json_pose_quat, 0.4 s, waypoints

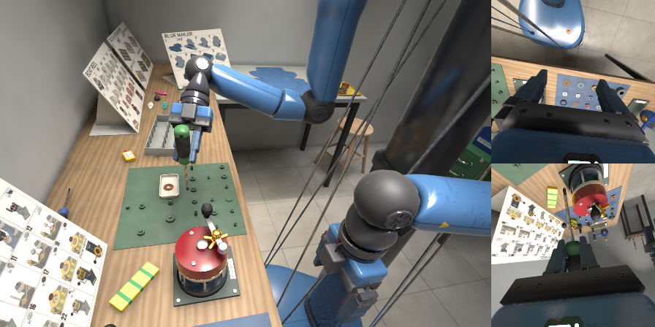R 408 -112 266, 22 74 -64, -96 28 0, 26. L 159 202 192, 0 0 -100, 0 100 0, 94. Base. Camera 407 399 645, -22 -76 -61, -97 21 9
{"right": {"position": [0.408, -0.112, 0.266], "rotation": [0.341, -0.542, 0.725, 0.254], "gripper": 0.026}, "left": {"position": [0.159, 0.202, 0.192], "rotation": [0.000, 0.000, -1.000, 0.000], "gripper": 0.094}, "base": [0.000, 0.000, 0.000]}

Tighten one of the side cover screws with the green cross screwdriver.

{"right": {"position": [0.408, 0.029, 0.271], "rotation": [0.325, -0.643, 0.599, 0.349], "gripper": 0.000}}
